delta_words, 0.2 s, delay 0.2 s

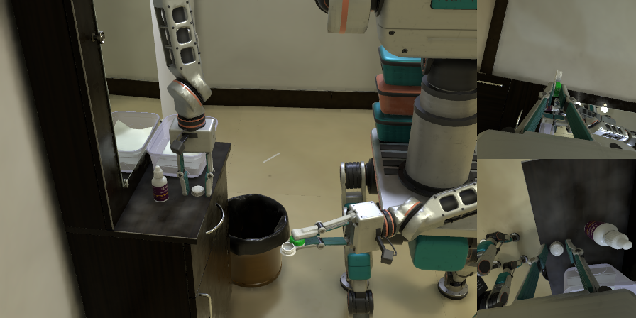R -126 844 1197, 0 100 0, -99 0 11, 44. L 110 841 990, -97 0 -23, 0 -100 0, 14. Camera 864, -2 54 84, 100 3 0

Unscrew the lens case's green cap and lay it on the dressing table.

R right 7 up 31 near 7 cw 1 L right 0 close 14
